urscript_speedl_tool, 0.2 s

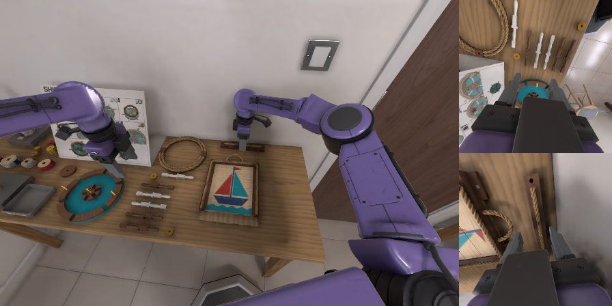R 60 548 543, 0 100 0, 13 0 99, 56. L -308 411 317, 0 100 0, -11 0 -99, 59. Base. Camera 594, 0 75 66, 100 0 0

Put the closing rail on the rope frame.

speedl(in_tool([0.005, -0.006, 0.026, 0.00, 0.00, 0.00]), a=5) # right
rq_move(102) # right
speedl(in_tool([0.000, 0.000, 0.000, 0.00, 0.00, 0.00]), a=5) # left
rq_move(95) # left
set_base([0.000, 0.000, 0.00])
